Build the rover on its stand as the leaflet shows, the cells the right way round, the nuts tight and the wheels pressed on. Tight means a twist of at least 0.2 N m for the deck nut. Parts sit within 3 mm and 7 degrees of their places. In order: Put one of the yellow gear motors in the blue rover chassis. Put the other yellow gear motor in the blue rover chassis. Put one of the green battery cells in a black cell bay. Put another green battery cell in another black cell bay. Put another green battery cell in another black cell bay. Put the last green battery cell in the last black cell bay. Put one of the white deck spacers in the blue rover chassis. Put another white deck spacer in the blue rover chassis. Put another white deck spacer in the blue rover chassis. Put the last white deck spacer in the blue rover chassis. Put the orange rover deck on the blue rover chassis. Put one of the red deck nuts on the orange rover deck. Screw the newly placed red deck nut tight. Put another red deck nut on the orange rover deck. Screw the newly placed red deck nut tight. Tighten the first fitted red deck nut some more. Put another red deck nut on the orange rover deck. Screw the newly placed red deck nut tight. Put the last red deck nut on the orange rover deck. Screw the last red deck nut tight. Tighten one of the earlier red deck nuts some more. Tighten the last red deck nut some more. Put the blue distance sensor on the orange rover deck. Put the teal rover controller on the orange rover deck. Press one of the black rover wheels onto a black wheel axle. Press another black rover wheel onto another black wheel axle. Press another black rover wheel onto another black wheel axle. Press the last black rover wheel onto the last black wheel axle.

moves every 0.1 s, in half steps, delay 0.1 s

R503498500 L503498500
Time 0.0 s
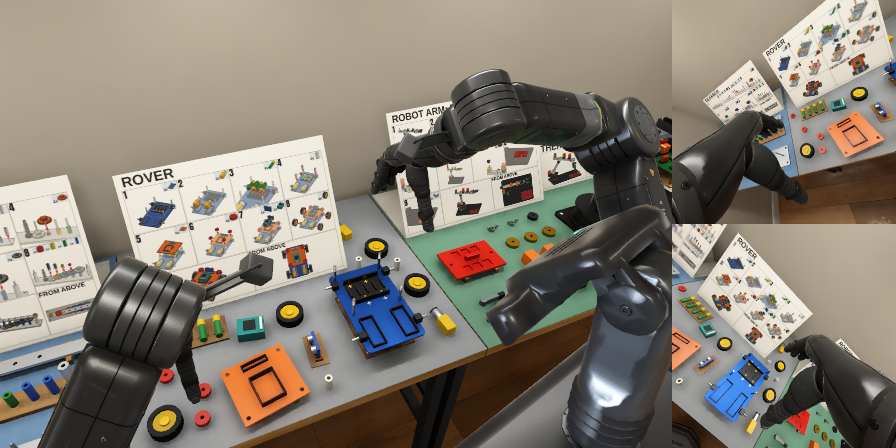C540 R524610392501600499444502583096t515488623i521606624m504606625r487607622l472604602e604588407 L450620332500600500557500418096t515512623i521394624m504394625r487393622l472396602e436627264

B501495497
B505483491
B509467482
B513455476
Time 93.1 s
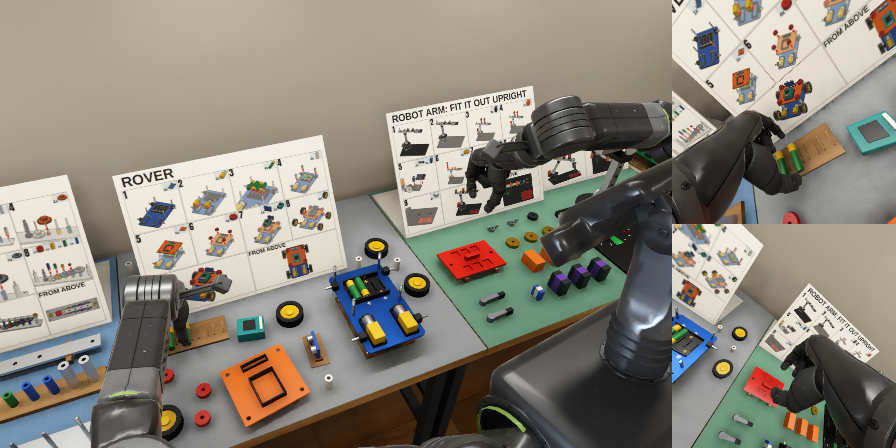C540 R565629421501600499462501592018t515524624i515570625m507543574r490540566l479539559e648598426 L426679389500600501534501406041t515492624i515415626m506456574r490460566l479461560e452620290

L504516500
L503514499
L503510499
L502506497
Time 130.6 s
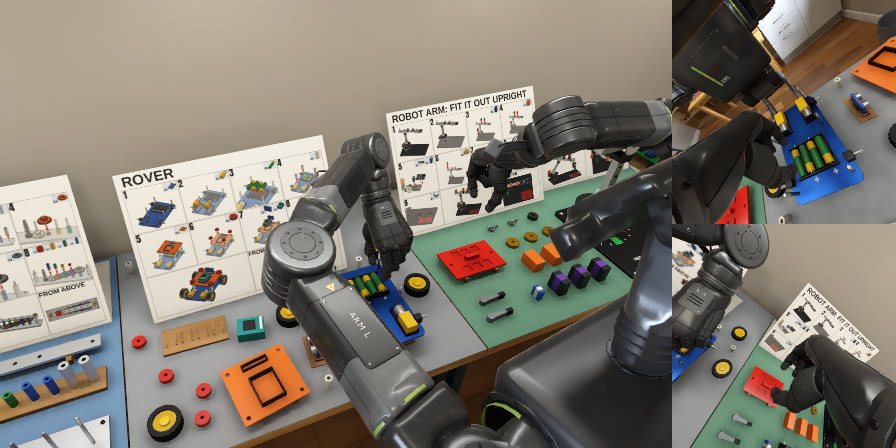C540 R566629422500600499462501592018t515524624i515570625m507543574r490540566l479539559e649597425 L519660409500600500455500589019t515477624i515430625m507456574r490460567l479461560e485614363

L472474454501460498500
L477486454499460497500
L477496454498458499500e449496439
L479504455500458500500
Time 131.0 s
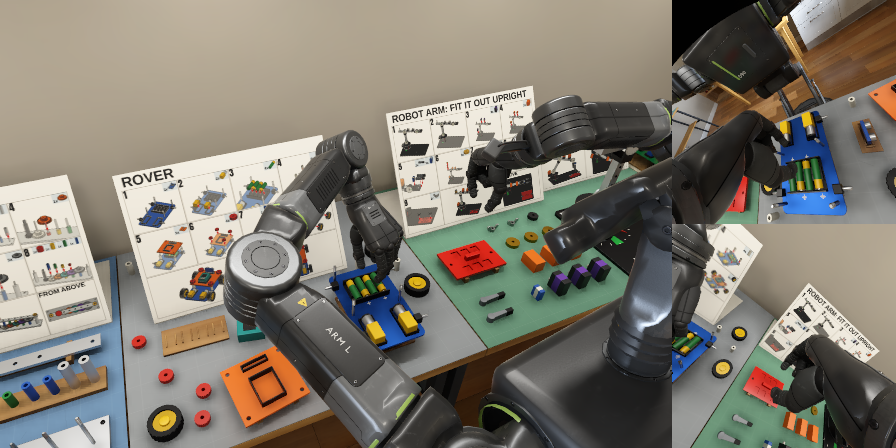C540 R566629422500600499462501592018t515524624i515570625m507543574r490540566l479539559e648597426 L514655401500600500434500575017t515476624i515431626m507456574r490460567l479461560e474611352

L479506455500460500500
L480506454500460500500
L481504455500460500500
L481504455501460498500e464502427
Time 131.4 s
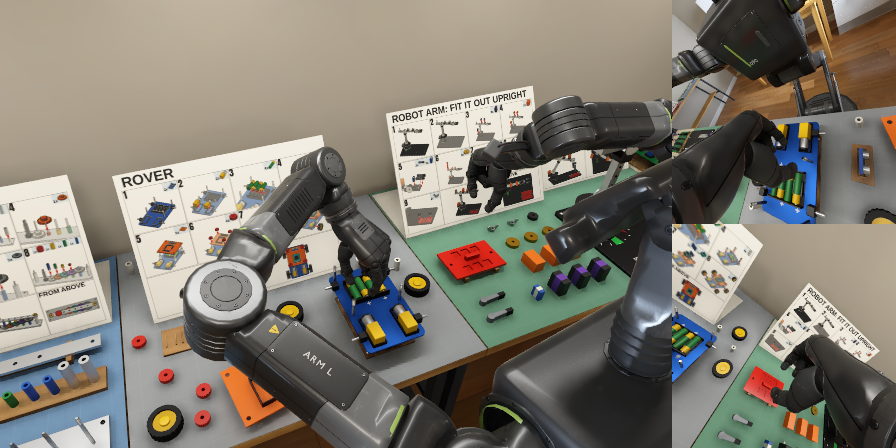C540 R566629422501600499462502592018t515524624i515570625m507543574r490540566l479539559e649597426 L510657393500600500416500554017t515476624i515431626m507456574r490460567l479461560e464611339

L481504455501460498500
L481504455500460500500
L481506455500460500500
L480506454500460500500e478506419
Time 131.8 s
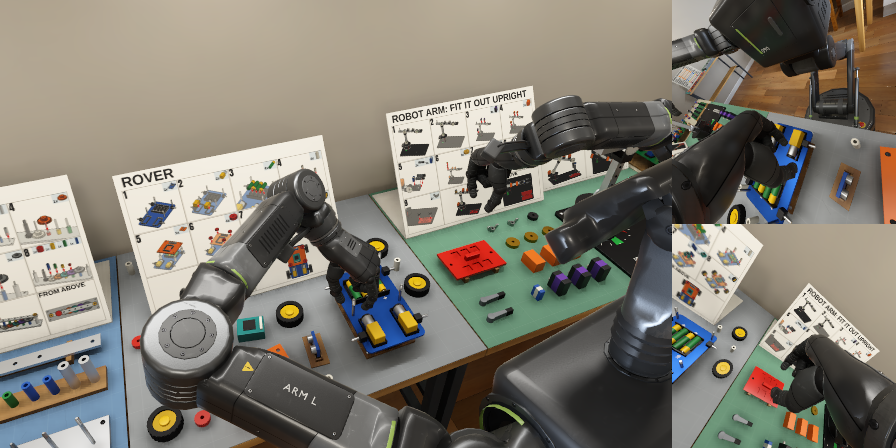C540 R566629421501600499462502592018t515524624i515570625m507543574r490540566l479539559e649597426 L507658384500600500404500529017t515476624i515431626m507456574r490460567l479461560e457612324

L479506455500460500500
L479504455500460500500
L480508454500460500500
L481512452500460500500
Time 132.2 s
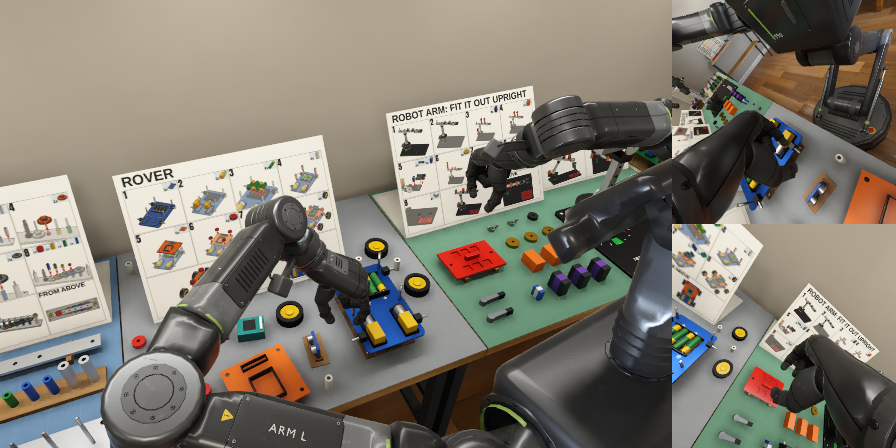C540 R565629421501600499462502592018t515524624i515570625m507543574r490540566l479539559e649597425 L502659376500600500400500502017t515476624i515431626m507456574r490460567l479461560e453613307

L483520452500460500500
L484526454500462500500
L487538461500464500500
L492546469500470500500
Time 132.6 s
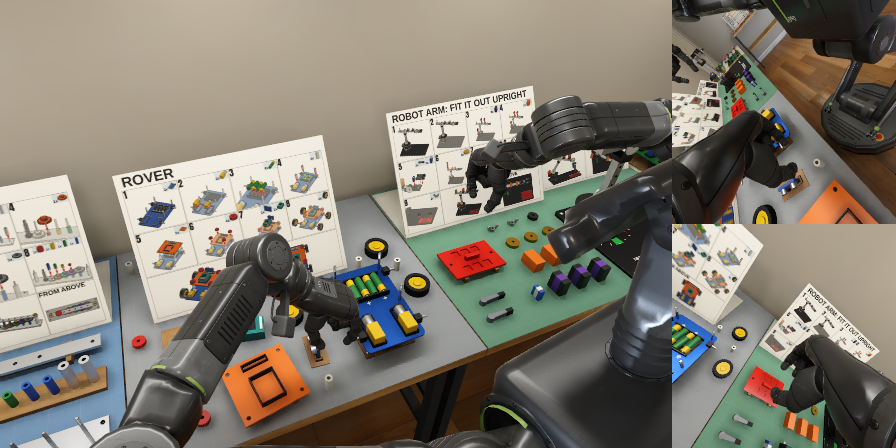C540 R565629421501600499462502592018t515524624i515570625m507543574r490540566l479539559e649597425 L498663367500600500403500475017t515476624i515431626m507456574r490460567l479461560e452619290

L497550479500482500500
L499544487
L499532494
L499520497
